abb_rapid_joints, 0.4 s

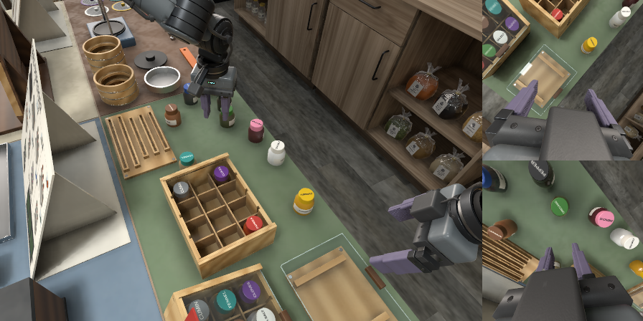R joints 58 35 -126 116 -47 -46 -26, 179 -169 907, 0 0 -100, -13 99 0, 37. L joints 30 40 -42 78 -80 -16 1, 430 228 969, -11 -41 -91, -97 25 0, 94. Torso joints 654. Base. Camera 711 61 1415, -61 -19 -77, -31 95 1
T_ROB_R: MoveAbsJ [57.8,35.4,-125.5,116.3,-47.3,-45.8,-26.4], vmax, fine, tool0;
T_ROB_R: g_MoveTo 36.7;
T_ROB_L: MoveAbsJ [30.3,39.5,-41.6,78.4,-80.1,-15.9,1.1], vmax, fine, tool0;
T_ROB_L: g_MoveTo 94.0;
Set_torso [654.4];
Set_base [0.0,0.0,0.0];

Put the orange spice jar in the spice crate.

T_ROB_R: MoveAbsJ [46.8,45.8,-126.0,121.9,-34.2,-57.1,-45.7], vmax, fine, tool0;
Set_base [0.0,-0.1,0.0];
